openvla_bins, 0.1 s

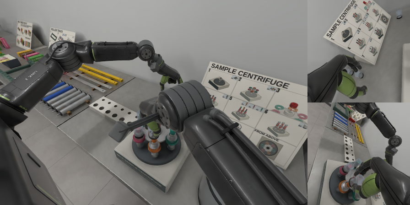R -5 76 426, 4 69 73, -43 -65 63, 22, tips 16 27 124, 24 62 125, 6 66 125, -10 43 56, -22 42 51. L 80 -52 690, 2 78 62, -99 11 -10, 48, tips 15 -15 124, 24 -79 125, 6 -79 125, -10 -40 66, -22 -39 59. Base. Camera 550, -3 -78 -62

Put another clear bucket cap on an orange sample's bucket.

128 129 128 131 129 127 18 128 128 128 128 128 128 128 128 128 128 128 128 128 128 128 128 128 128 128 128 128 128 128 128 128 128 128 128 128 128 128 128 128 128 128 128 128 128 128 128
